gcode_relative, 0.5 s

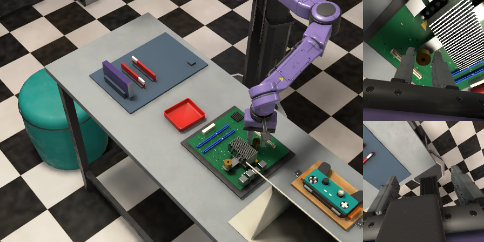R 544 -40 333, 0 0 -100, 0 -100 0, 94. L 246 718 69, 0 0 -100, 92 -40 0, 32. Base. Camera 733 1596 1325, -17 -62 -76, -96 27 0

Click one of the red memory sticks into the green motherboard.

T2 G91 G1 X45.1 Y-63.1 Z45.1 A0.1 B-0.1 C4.9 S32.1
